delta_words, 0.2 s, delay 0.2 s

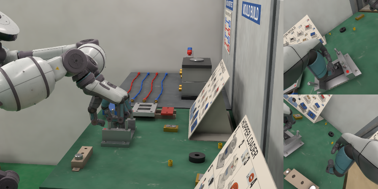R -113 441 1280, -2 100 0, 100 2 4, 12, tips 24 35 133, 26 82 136, 9 54 93. L -93 499 1522, 11 99 -1, -99 11 13, 0, tips 24 -45 133, 28 -67 135, 9 -56 79. Camera 1381, 0 25 97, 100 1 0

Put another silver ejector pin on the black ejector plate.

R right 0 open 1i500500500m500500499 L down 6 near 4t501497499i501504498m500500500
